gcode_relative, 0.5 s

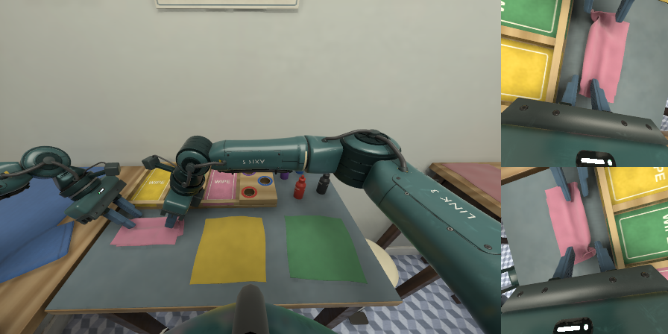R 385 199 38, 0 46 -89, 100 0 0, 38. L 390 317 17, 0 -46 -89, -100 0 0, 24. Base. Head 0 37. Camera 116 0 400, 80 0 -60, 0 -100 0

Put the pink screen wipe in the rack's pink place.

T1 G91 G1 X4.8 Y1.2 Z-0.5 A0.0 B0.0 C0.0 S35.4
T2 G91 G1 X0.0 Y0.0 Z0.0 A0.0 B0.0 C0.0 S23.7
